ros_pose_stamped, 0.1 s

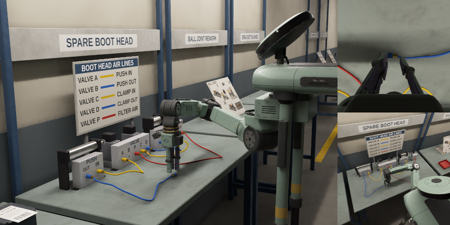R 550 170 47, 0 0 -100, 1 100 0, 31. Base. Camera -225 1637 576, 46 -87 -18, -88 -47 -2
pose: {position: {x: 0.5501, y: 0.1696, z: 0.0470}, orientation: {x: 0.007, y: 1.000, z: -0.002, w: 0.001}}
gripper: {position: 0.0313}
base: {forward: 0.0000, left: 0.0000, turn_left: 0.000}

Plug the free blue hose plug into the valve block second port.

pose: {position: {x: 0.5501, y: 0.1696, z: 0.0450}, orientation: {x: -0.115, y: 0.993, z: -0.002, w: 0.001}}
